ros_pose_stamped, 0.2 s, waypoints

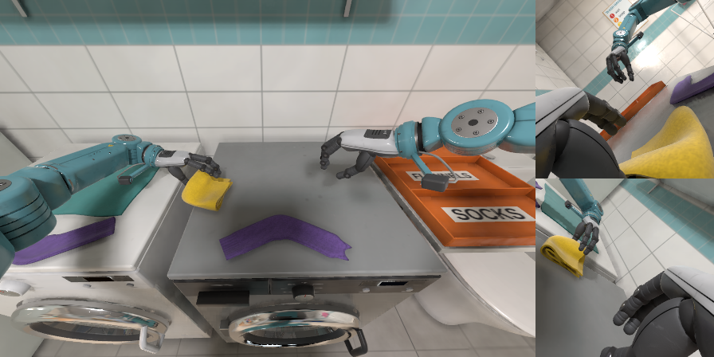R 547 -156 138, 28 26 -92, 51 78 37, 26, tips 15 26 124, 21 67 125, 4 68 125. L 611 191 44, -6 -61 -79, 7 79 -62, 94, tips 15 8 124, 21 -101 125, 4 -101 125. Base. Head 0 40. Camera 209 0 394, 76 0 -65, 0 -100 0
right_pose: {position: {x: 0.5466, y: -0.1559, z: 0.1384}, orientation: {x: 0.288, y: 0.938, z: 0.170, w: 0.095}}
right_gripper: {position: 0.0261}
right_thumb: {thumb_x: 0.0152, thumb_y: 0.0262, thumb_z: 0.1243}
right_index: {index_x: 0.0210, index_y: 0.0671, index_z: 0.1254}
right_middle: {middle_x: 0.0038, middle_y: 0.0676, middle_z: 0.1254}
left_pose: {position: {x: 0.6111, y: 0.1906, z: 0.0441}, orientation: {x: -0.043, y: -0.945, z: 0.325, w: 0.015}}
left_gripper: {position: 0.0937}
left_thumb: {thumb_x: 0.0148, thumb_y: 0.0076, thumb_z: 0.1243}
left_index: {index_x: 0.0212, index_y: -0.1012, index_z: 0.1251}
left_middle: {middle_x: 0.0038, middle_y: -0.1009, middle_z: 0.1252}
base: {forward: 0.0000, left: 0.0000, turn_left: 0.000}
head: {pan: 0.000, tilt: 0.701}

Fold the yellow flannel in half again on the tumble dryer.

right_pose: {position: {x: 0.5467, y: -0.1559, z: 0.1384}, orientation: {x: 0.288, y: 0.937, z: 0.171, w: 0.095}}
right_gripper: {position: 0.0265}
right_thumb: {thumb_x: 0.0150, thumb_y: 0.0258, thumb_z: 0.1244}
right_index: {index_x: 0.0210, index_y: 0.0678, index_z: 0.1250}
right_middle: {middle_x: 0.0044, middle_y: 0.0680, middle_z: 0.1257}
left_pose: {position: {x: 0.6110, y: 0.1911, z: 0.0445}, orientation: {x: -0.043, y: -0.945, z: 0.325, w: 0.015}}
left_gripper: {position: 0.0930}
left_thumb: {thumb_x: 0.0148, thumb_y: 0.0065, thumb_z: 0.1243}
left_index: {index_x: 0.0212, index_y: -0.0997, index_z: 0.1251}
left_middle: {middle_x: 0.0038, middle_y: -0.1001, middle_z: 0.1252}
base: {forward: 0.0000, left: -0.0001, turn_left: 0.000}
head: {pan: 0.002, tilt: 0.701}
